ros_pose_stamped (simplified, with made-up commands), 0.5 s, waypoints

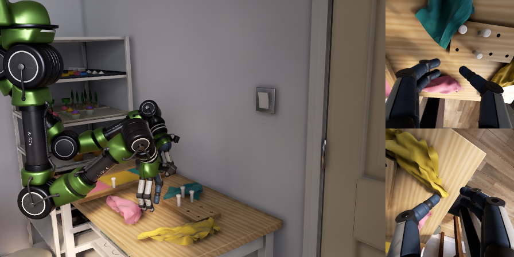R 339 -366 923, 0 0 -100, -84 -54 0, 38, tips 0 -28 145, 12 27 146, -12 27 147. L 539 -113 914, 0 0 -100, 1 -100 0, 35, tips 0 27 145, 12 -26 147, -12 -25 147. Base. Camera -204 -1303 1383, 59 78 -21, 80 -60 -3
right_pose: {position: {x: 0.3386, y: -0.3663, z: 0.9235}, orientation: {x: 0.877, y: -0.480, z: -0.002, w: 0.001}}
right_gripper: {position: 0.0381}
right_thumb: {thumb_x: 0.0000, thumb_y: -0.0280, thumb_z: 0.1454}
right_index: {index_x: 0.0115, index_y: 0.0273, index_z: 0.1462}
right_middle: {middle_x: -0.0115, middle_y: 0.0272, middle_z: 0.1465}
left_pose: {position: {x: 0.5391, y: -0.1133, z: 0.9144}, orientation: {x: -1.000, y: -0.005, z: 0.002, w: 0.001}}
left_gripper: {position: 0.0354}
left_thumb: {thumb_x: 0.0000, thumb_y: 0.0268, thumb_z: 0.1453}
left_index: {index_x: 0.0115, index_y: -0.0261, index_z: 0.1467}
left_middle: {middle_x: -0.0115, middle_y: -0.0254, middle_z: 0.1465}
base: {forward: 0.0000, left: 0.0000, turn_left: 0.000}

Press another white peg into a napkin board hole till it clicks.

right_pose: {position: {x: 0.3386, y: -0.3665, z: 0.9232}, orientation: {x: 0.877, y: -0.480, z: -0.002, w: 0.001}}
right_thumb: {thumb_x: 0.0000, thumb_y: -0.0279, thumb_z: 0.1454}
right_index: {index_x: 0.0115, index_y: 0.0272, index_z: 0.1462}
right_middle: {middle_x: -0.0115, middle_y: 0.0265, middle_z: 0.1466}
left_pose: {position: {x: 0.5526, y: -0.1983, z: 0.8906}, orientation: {x: -0.999, y: 0.047, z: 0.002, w: -0.002}}
left_gripper: {position: 0.0358}
left_thumb: {thumb_x: 0.0000, thumb_y: 0.0269, thumb_z: 0.1454}
left_index: {index_x: 0.0115, index_y: -0.0264, index_z: 0.1469}
left_middle: {middle_x: -0.0115, middle_y: -0.0257, middle_z: 0.1466}
base: {forward: -0.0001, left: 0.0000, turn_left: 0.000}
